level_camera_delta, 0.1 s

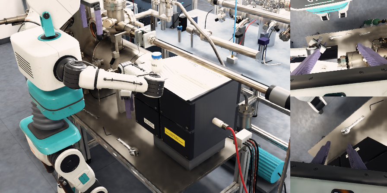R -133 1011 1444, 0 100 -1, 15 1 99, 56. L -287 582 1548, 0 100 0, -62 0 78, 128. Camera 1338, -3 54 84, 100 5 0

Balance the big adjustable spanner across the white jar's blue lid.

R491537515501516500494 L500500500
